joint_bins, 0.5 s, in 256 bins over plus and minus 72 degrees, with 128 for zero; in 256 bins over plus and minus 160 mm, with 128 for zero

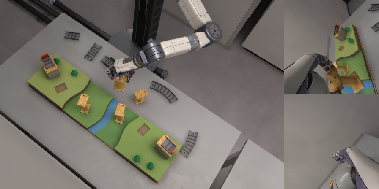R joints 40 40 -49 141 9 -61 148, 482 -15 1172, 37 93 -4, 91 -37 -21, 96, tips 15 -12 123, 21 106 124, 4 106 125, -13 107 122, -28 104 102. L joints 10 66 1 107 87 -65 -49, 520 394 1017, 32 10 -94, -53 85 -9, 55, tips 15 -10 124, 24 -80 125, 6 -80 125, -10 -42 56, -22 -41 51. Torso joints 736. Base. Camera 889 782 2033, -34 -24 -91, -70 71 8

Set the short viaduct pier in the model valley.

128 128 128 128 128 128 128 255 128 128 128 128 128 128 128 128 128 128 128 128 128 128 128 126 136 137 122 114 131 159 107 128 128 128 128 128 128 128 128 128 128 128 128 128 128 128 128 128 128 128
